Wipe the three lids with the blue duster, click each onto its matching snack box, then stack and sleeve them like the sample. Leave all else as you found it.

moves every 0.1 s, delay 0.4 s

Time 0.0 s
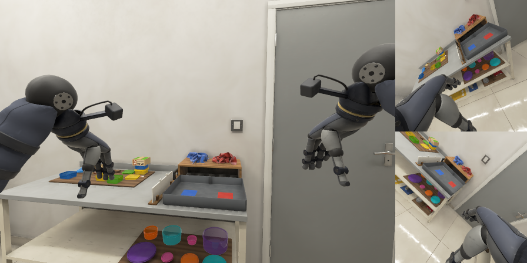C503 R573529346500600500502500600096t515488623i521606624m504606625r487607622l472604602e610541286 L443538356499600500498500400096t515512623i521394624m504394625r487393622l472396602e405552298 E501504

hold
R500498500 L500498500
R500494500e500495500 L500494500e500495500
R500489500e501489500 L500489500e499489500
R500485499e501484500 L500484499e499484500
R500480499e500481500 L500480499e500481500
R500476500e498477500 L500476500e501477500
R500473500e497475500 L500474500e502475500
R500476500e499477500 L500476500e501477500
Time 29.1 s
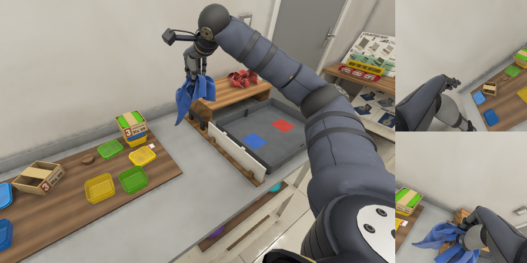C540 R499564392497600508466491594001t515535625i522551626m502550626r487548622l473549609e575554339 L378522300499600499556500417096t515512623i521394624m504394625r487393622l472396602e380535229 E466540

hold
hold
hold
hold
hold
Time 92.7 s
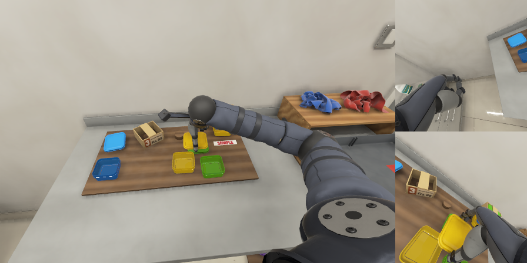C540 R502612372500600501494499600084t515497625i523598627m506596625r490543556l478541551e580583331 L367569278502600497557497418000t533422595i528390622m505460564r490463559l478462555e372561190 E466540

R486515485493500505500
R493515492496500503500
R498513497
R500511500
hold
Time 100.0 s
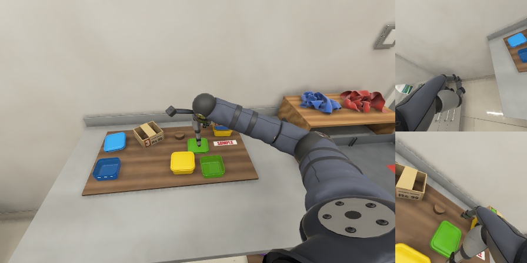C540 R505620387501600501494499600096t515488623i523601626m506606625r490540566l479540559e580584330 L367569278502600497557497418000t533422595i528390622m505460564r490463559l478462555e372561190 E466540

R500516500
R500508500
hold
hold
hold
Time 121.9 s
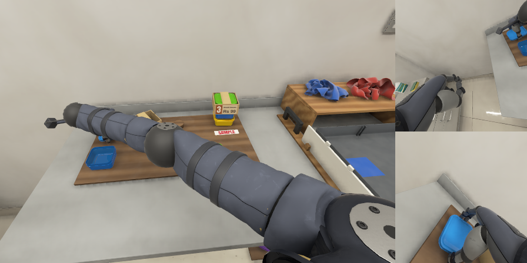C540 R415615390508597522482479596085t514496624i524595625m506596625r490540566l478539559e488566317 L367569278502600497557497418000t533422595i528390622m505460564r490463559l478462555e372561190 E466540

Rr500500497l501501498
Rl501501498
Rr500500497l500500498
Rl500500498
Rr500501497l500500498
hold
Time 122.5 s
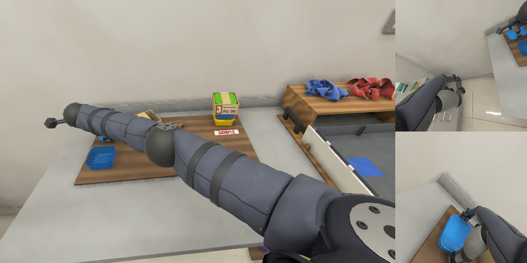C540 R415615390508597522482479596083t514497624i524595625m506595625r490540560l479540554e488566317 L367569278502600497557497418000t533422595i528390622m505460564r490463559l478462555e372561190 E466540

Rl500501498
R500496501
R500488501r499501499
R500479500
R501473499
R506474492498501501500i500492501r500501499l500501500e516488517
R513478482495502502500e529491526
R521484474493502503500e536496530
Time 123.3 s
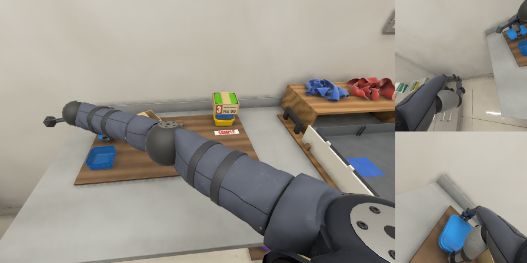C540 R416612390508597523482479596083t515497624i524595625m506595625r490541557l478541551e489564319 L367569278502600497557497418000t533422595i528390622m505460564r490463559l478462555e372561190 E466540

R527488467491503504500
R529491465490503503500
R525492468490502503500
R519494474492502502500
R514497482494502501500
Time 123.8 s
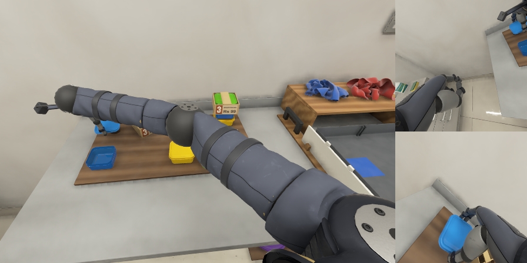C540 R422600381505599516485485598083t515497624i524595625m506595625r490542556l478542551e505561332 L367569278502600497557497418000t533422595i528390622m505460564r490463559l478462555e372561190 E466540

R508499490496501501500
R503499496
hold
hold
hold
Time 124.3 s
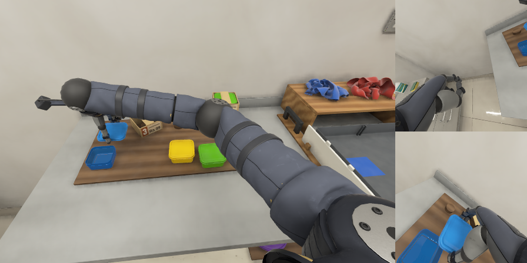C540 R433597366500600503490497599083t515497624i524595625m506595625r490542556l478542551e516563337 L367569278502600497557497418000t533422595i528390622m505460564r490463559l478462555e372561190 E466540

R495504494497500501500
R488508488493500503500
R482512482490500504500
R481514480489500505500
R486515485493500504500
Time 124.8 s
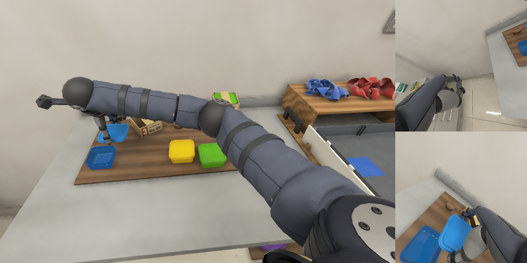C540 R431598364498600498490502599083t515497624i524595625m506595625r490542556l478542551e515564336 L367569278502600497557497418000t533422595i528390622m505460564r490463559l478462555e372561190 E466540

R492516492496500502500
R497514496498500501500e500503499
R499511499e503502500
R500506500
hold
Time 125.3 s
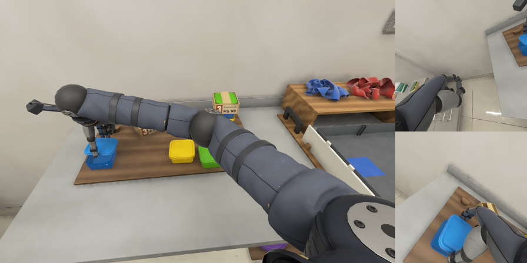C540 R424605356492599485489514598083t515497624i524595625m506595625r490542556l478542551e510569333 L367569278502600497557497418000t533422595i528390622m505460564r490463559l478462555e372561190 E466540

R498499498
R497499496
R496499494
R495500494
R496502496503500498500
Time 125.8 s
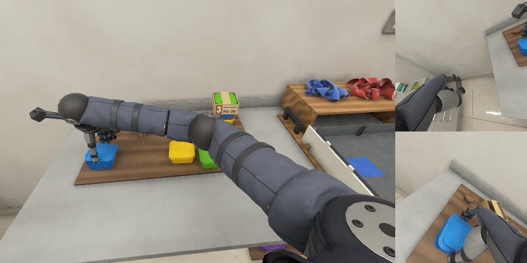C540 R423608355492598484489515598083t515497624i524595625m506595625r490542556l478542551e510570333 L367570278502600497557497418000t533422595i528390622m505460564r490463559l478462555e372561190 E466540

R498503497506500495500
R499503497507500494500
R498504498507500495500
R499503499506500496500
R500503499505500496500
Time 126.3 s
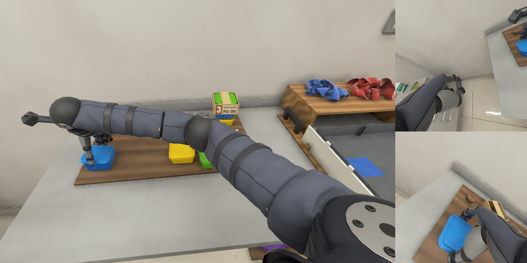C540 R421609353497599490490510599083t515497624i524595625m506595625r490542556l478542551e507570331 L367569278502600497557497418000t533422595i528390622m505460564r490463559l478462555e372561190 E466540

R500503499504500497500
R500504499503500498500
R500504500
R500504500500500499500
R500505500
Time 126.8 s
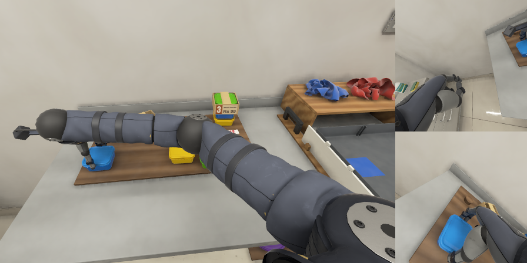C540 R421611352504600500490500599083t515497624i524595625m506595625r490542556l478542551e503569329 L367569278502600497557497418000t533422595i528390622m505460564r490463559l478462555e372561190 E466540

R500505500
hold
Rt500516501r500501500
hold
hold
